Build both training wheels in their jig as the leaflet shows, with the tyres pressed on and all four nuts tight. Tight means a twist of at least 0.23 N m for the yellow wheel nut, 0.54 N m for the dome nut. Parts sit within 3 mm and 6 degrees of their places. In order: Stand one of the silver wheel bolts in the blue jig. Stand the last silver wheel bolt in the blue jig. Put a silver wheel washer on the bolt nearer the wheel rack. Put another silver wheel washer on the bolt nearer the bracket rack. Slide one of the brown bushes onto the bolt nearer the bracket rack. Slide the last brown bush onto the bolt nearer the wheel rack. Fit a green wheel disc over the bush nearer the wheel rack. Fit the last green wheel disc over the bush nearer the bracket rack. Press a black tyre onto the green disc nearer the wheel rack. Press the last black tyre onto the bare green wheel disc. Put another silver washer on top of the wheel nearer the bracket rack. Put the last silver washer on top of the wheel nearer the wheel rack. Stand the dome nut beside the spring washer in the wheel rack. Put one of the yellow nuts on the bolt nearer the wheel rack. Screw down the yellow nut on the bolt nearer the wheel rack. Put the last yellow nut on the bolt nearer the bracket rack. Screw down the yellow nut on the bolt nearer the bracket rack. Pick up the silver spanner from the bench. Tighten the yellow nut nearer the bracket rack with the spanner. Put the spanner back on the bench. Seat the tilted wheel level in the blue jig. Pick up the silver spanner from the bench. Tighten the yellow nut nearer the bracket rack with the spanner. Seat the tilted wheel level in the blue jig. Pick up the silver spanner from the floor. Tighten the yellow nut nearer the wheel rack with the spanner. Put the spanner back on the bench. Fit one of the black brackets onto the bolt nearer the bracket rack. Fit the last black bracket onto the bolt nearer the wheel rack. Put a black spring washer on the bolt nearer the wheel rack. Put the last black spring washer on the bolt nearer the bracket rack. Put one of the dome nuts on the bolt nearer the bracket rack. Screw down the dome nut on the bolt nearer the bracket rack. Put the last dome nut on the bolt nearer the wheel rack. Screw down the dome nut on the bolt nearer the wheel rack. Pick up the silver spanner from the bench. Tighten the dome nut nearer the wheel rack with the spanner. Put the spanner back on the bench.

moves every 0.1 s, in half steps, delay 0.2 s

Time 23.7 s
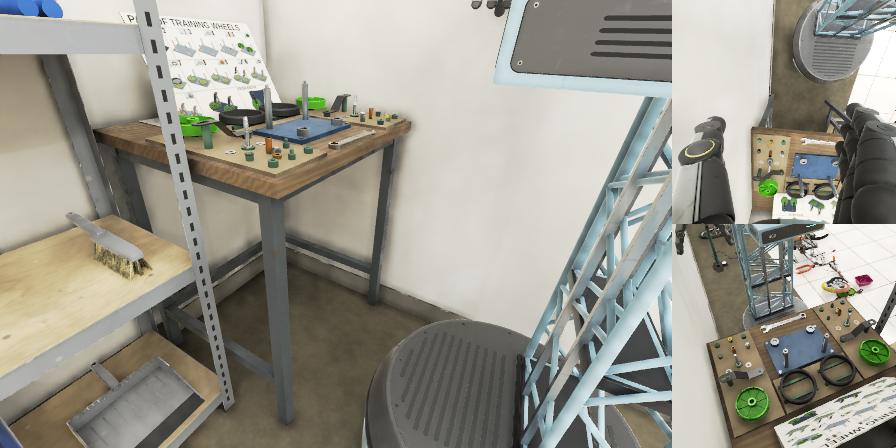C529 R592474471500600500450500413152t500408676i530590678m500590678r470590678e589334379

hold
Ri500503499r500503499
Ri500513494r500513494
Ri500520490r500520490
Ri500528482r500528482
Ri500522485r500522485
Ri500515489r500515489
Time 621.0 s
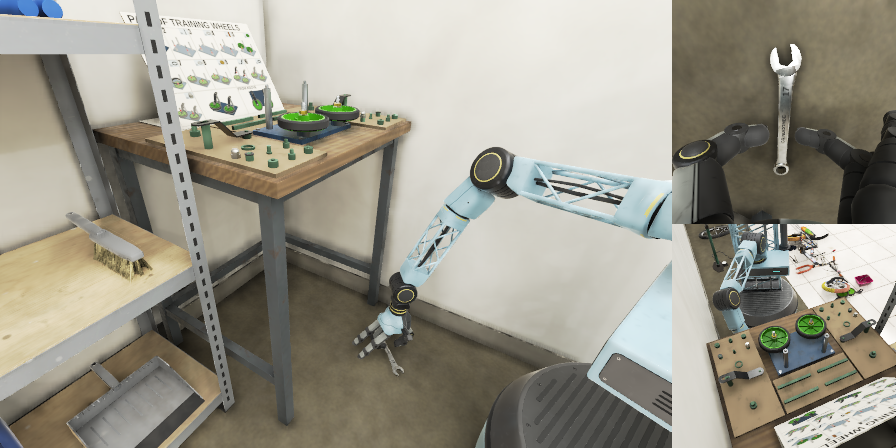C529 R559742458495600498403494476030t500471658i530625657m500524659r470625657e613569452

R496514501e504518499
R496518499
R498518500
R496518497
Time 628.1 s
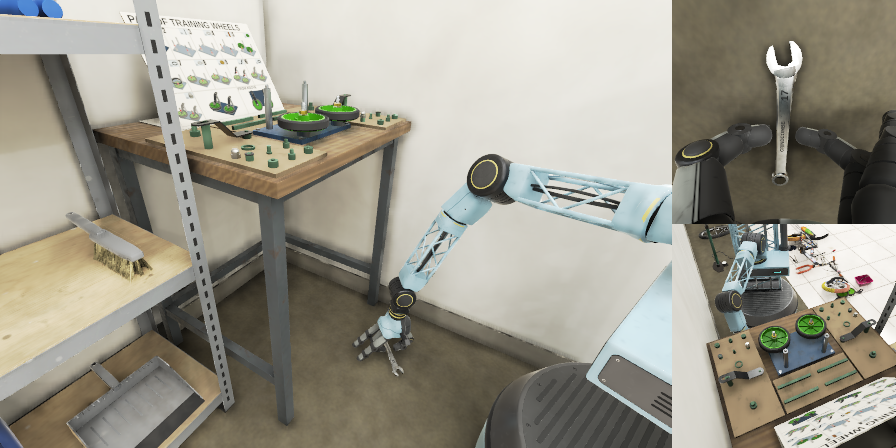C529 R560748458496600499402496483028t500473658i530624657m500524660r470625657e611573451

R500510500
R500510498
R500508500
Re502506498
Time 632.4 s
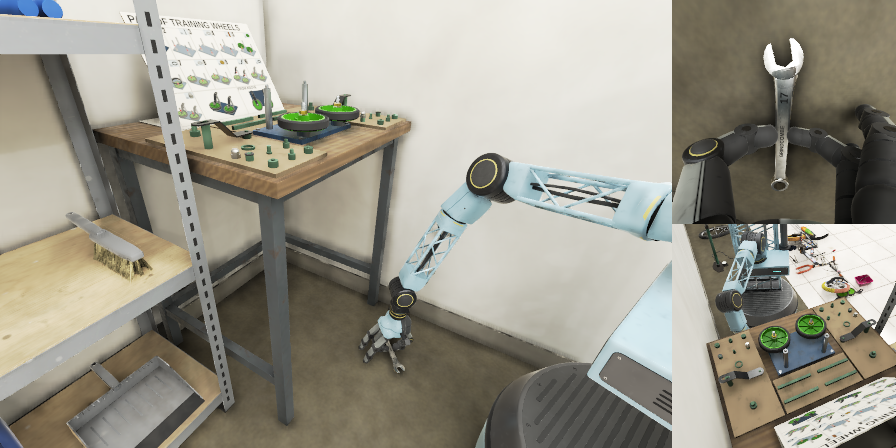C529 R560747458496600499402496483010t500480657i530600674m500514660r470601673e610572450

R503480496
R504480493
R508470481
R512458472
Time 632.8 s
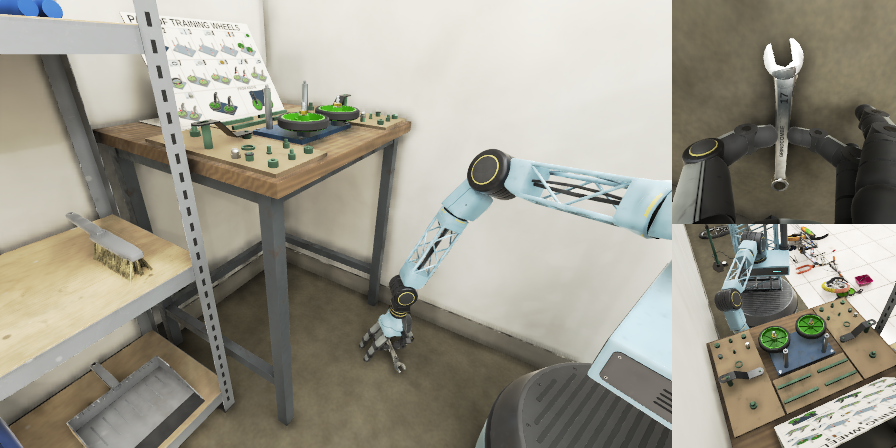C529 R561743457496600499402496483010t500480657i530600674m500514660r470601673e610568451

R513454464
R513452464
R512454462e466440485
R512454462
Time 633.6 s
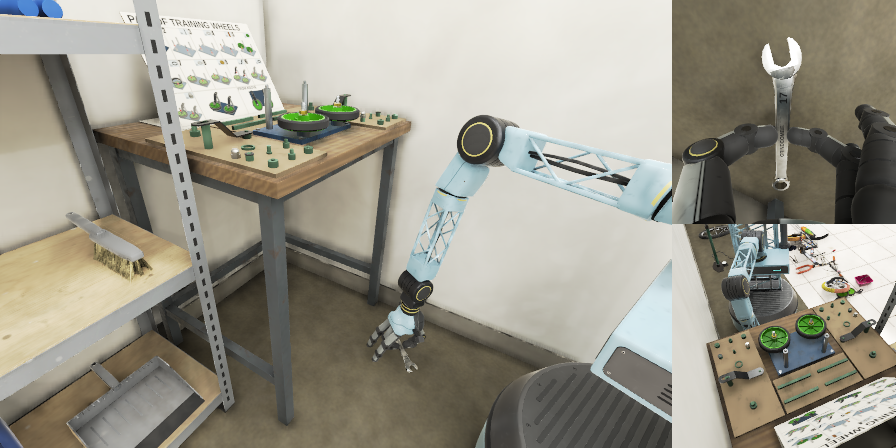C529 R566725443496600499402496483010t500480657i530600674m500514660r470601673e593543443

R514452462
R513456464
R512464470
R510472482
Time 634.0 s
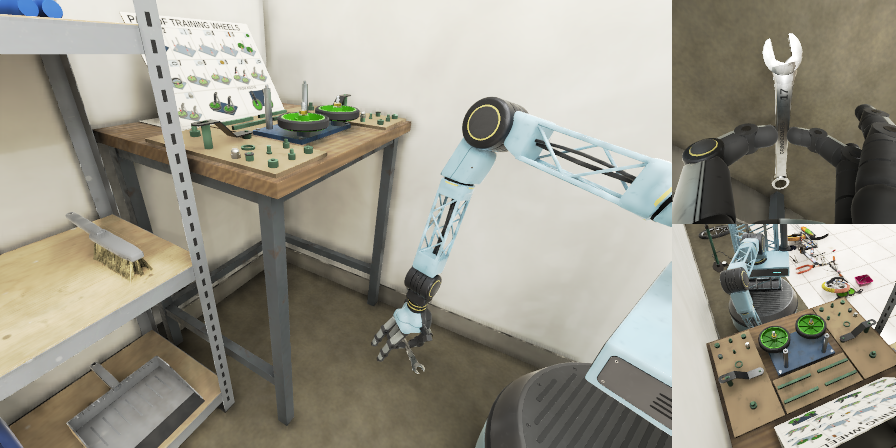C529 R568716436496600500402496483010t500480657i530600674m500514660r470601673e598535444

hold
R500494498
hold
R500498500
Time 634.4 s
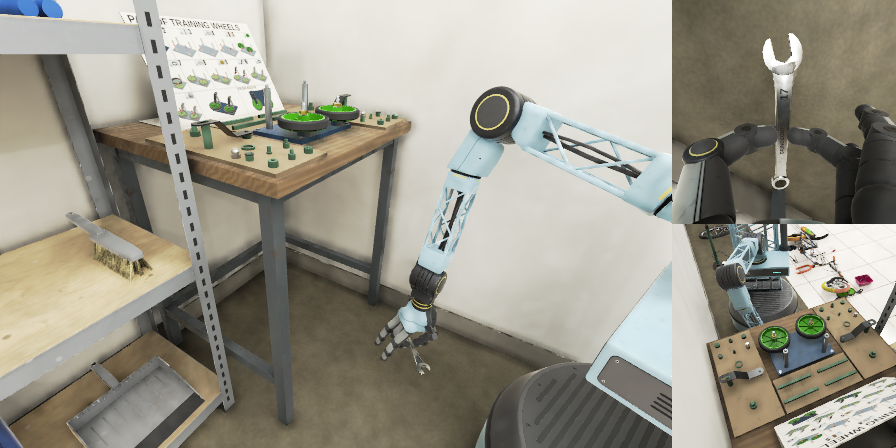C529 R569713434496600499402496483010t500480657i530600674m500514660r470601673e600531444

hold
hold
R500494500e504494503
R500486500
R500478500e504478501
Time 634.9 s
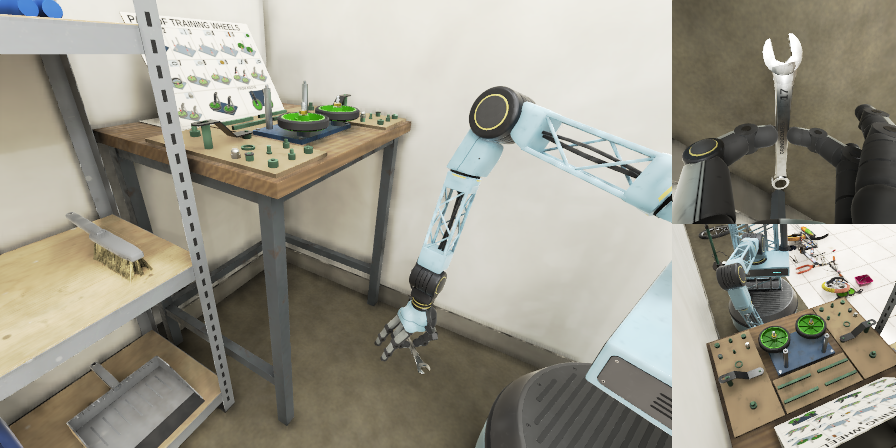C529 R569712434496600499402496483010t500480657i530600674m500514660r470601673e600531444

R500472500e500472500
R500464500e500464502
R500458500e500458500
R500454500e500452498
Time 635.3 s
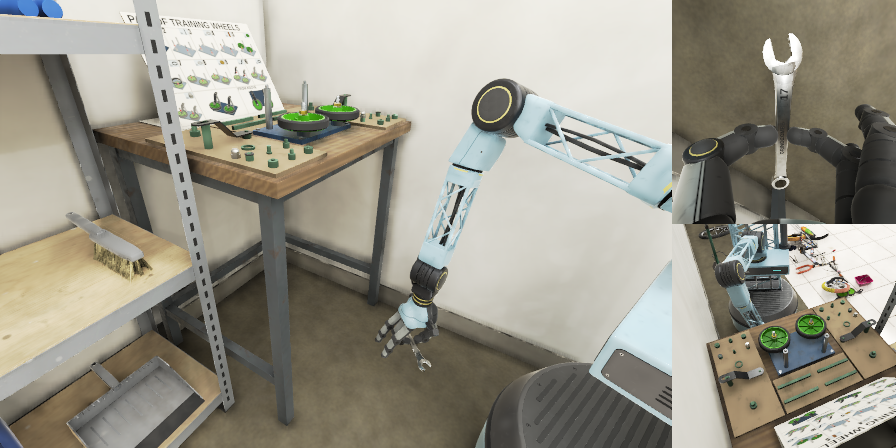C529 R569706434496600499402496483010t500480657i530600674m500514660r470601673e600525444

R500448500e499448496
R500450498e497450495
R502460498e498458498
R502466500e498466500
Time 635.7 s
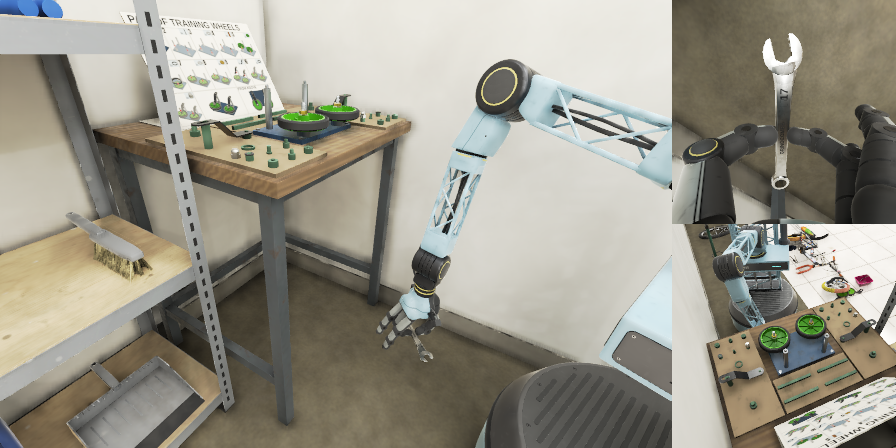C529 R569697434496600499402496483010t500480657i530600674m500514660r470601673e600516444

R500462500e498462500
R498458500e498458500
R500456500e498456500
R500456500e500456500
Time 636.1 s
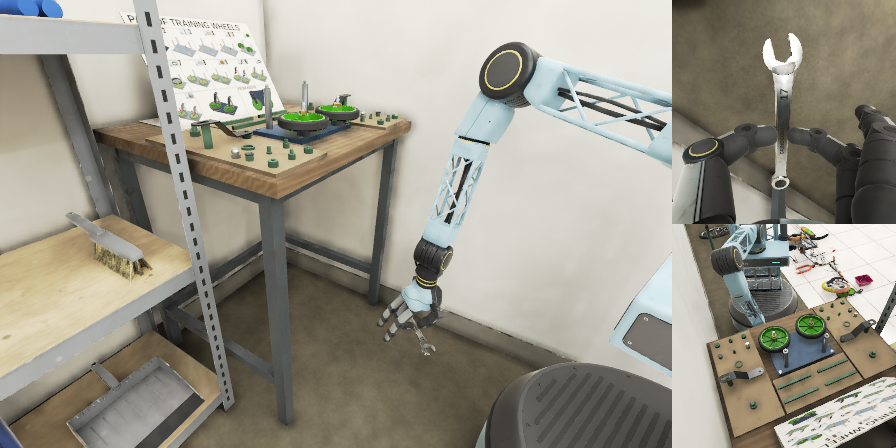C529 R569689434496600499402496483010t500480657i530600674m500514660r470601673e600508444

R500458500e500458500
R500460498e500460500
R500458500e500458500
R500454500e498454500
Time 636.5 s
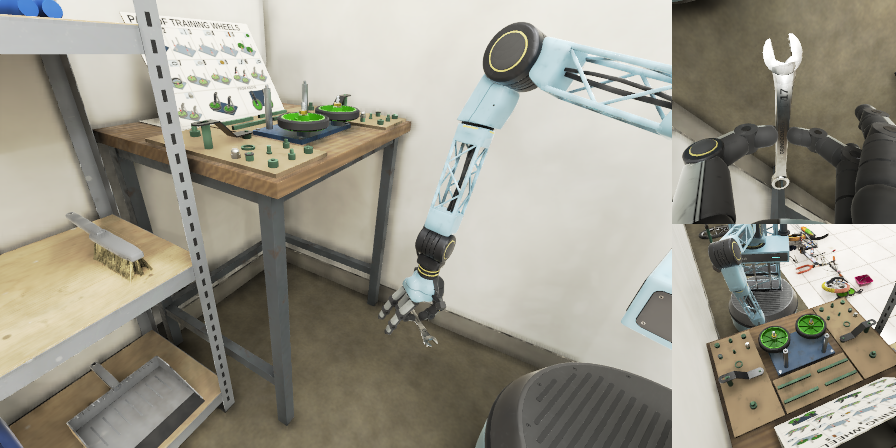C529 R569680434496600499402496483010t500480657i530600674m500514660r470601673e600499444

R500452500e498450498
R500456498e498456500
R502456500e500456500
R500456500e500456500
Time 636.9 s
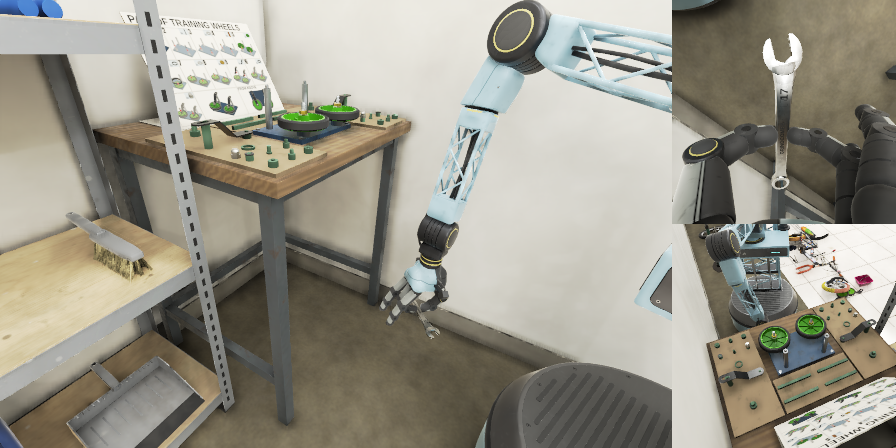C529 R569671434496600499402496483010t500480657i530600674m500514660r470601673e600490444

R500456500e500456500
R500458498e498458500
R500452500e498452500
R500450500e500450500
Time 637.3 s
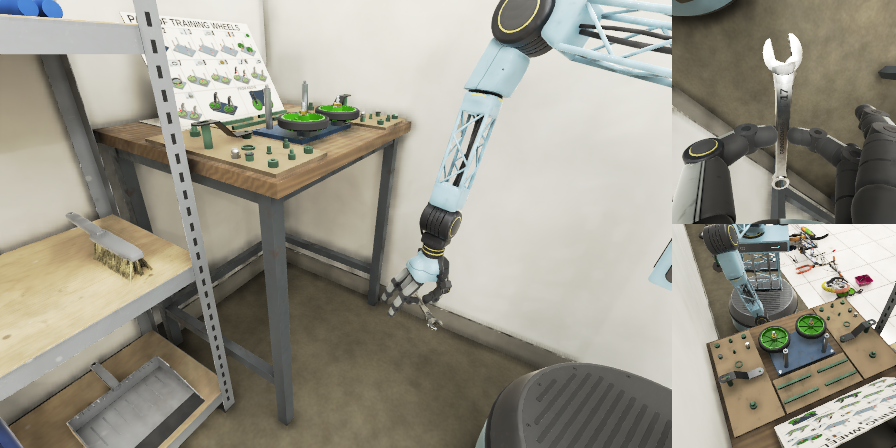C529 R569663434496600499402496483010t500480657i530600674m500514660r470601673e600481444

R500452500e500452500
R502454500e500454500
R500456500e500456500
R500454500e498454498
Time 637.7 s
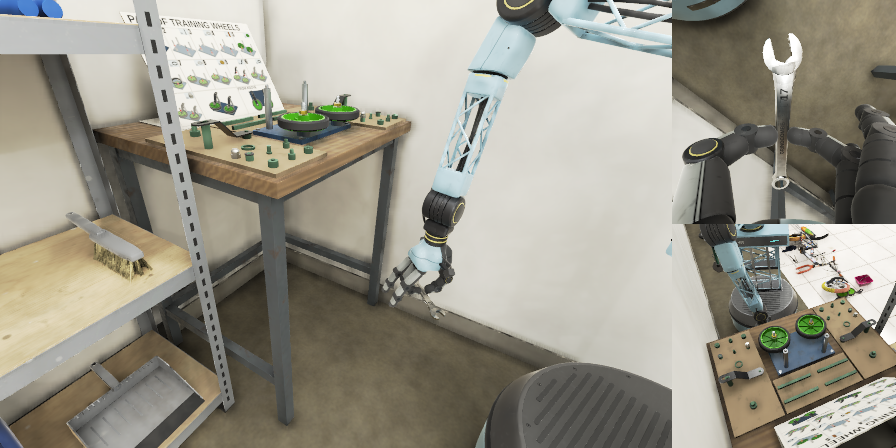C529 R569653434496600499402496483010t500480657i530600674m500514660r470601673e600472444

R500460500e498460500
R500454500e498454500
R500452500e500452500
R500452500e500452500
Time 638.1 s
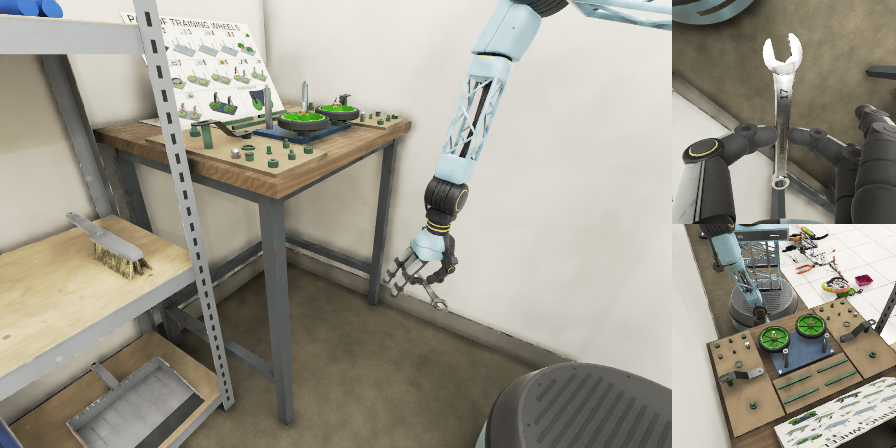C529 R569644434496600499402496483010t500480657i530600674m500514660r470601673e600463444

R500454498e500454500
R500452500e498452498
R500458500e498458500
R500458500e498458500
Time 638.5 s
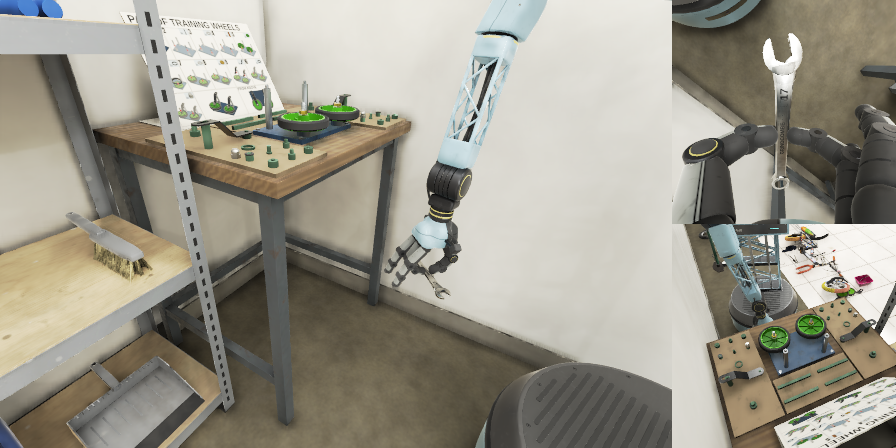C529 R569635434496600499402496483010t500480657i530600674m500514660r470601673e600454444

R500456500e500456500
R500454500e500454500
R502454500e500454500
R500456500e500456500
